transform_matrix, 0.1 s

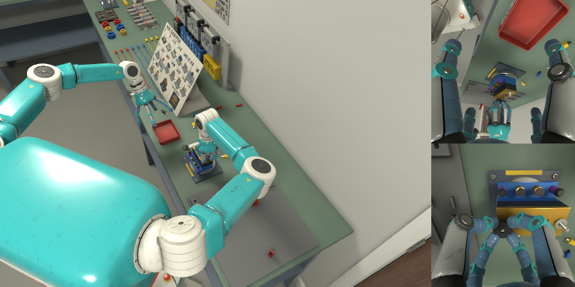R 501 -132 107, -1 0 -100, 100 8 0, 19, tips 0 -17 120, 16 0 121, 0 15 121, -16 0 121. L 567 137 168, -8 -44 -90, 81 49 -32, 126, tips 0 73 123, 73 0 123, 0 -73 123, -73 0 123. Base. Camera -145 -409 1057, 59 22 -77, 39 -92 3
right matrix: -0.077 0.997 -0.005 0.501 0.997 0.077 0.001 -0.132 0.001 -0.005 -1.000 0.107; gripper: 0.019; thumb: 0.000 -0.017 0.120; index: 0.016 0.000 0.121; middle: 0.000 0.015 0.121; ring: -0.016 0.000 0.121
left matrix: -0.579 0.811 -0.084 0.567 0.753 0.493 -0.435 0.137 -0.312 -0.315 -0.896 0.168; gripper: 0.126; thumb: 0.000 0.073 0.123; index: 0.073 0.000 0.123; middle: 0.000 -0.073 0.123; ring: -0.073 0.000 0.123
base: 0.000 0.000 0.000

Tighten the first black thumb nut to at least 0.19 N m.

right matrix: 0.392 0.920 -0.005 0.501 0.920 -0.392 0.003 -0.131 0.001 -0.006 -1.000 0.108; gripper: 0.004; thumb: 0.000 0.000 0.110; index: -0.013 -0.001 0.101; middle: 0.000 -0.012 0.102; ring: 0.013 -0.001 0.101
left matrix: -0.579 0.811 -0.084 0.567 0.753 0.493 -0.436 0.137 -0.312 -0.316 -0.896 0.168
